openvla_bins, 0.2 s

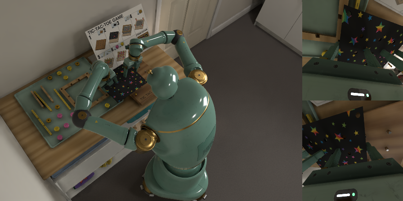R -128 -172 1643, -22 64 73, 70 -42 58, 77. L -241 -87 1581, 11 38 92, 72 -67 19, 77. Base. Camera 1386, 5 -53 -85

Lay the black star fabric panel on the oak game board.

132 125 130 129 127 126 174 134 126 130 128 128 126 174 128 128 128
